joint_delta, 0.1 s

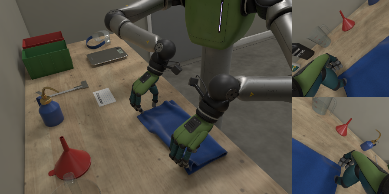R joints 82 13 -94 96 48 -93 104, 538 25 954, -5 1 -100, 94 -33 -5, 36, tips 15 21 124, 21 72 126, 4 73 125, -12 73 121, -27 75 109. L joints 48 44 -41 91 55 -72 10, 624 265 954, -5 1 -100, -94 35 5, 36, tips 15 -21 125, 21 -72 126, 4 -72 125, -12 -73 122, -28 -75 109. Camera 987 522 1476, -55 -61 -58, -70 71 -9

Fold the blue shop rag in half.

R510515491512502537467501t500500500i500500500m500500500r500500500l500500500 L502493494497492495504501t500500500i500500500r500500500l500500500
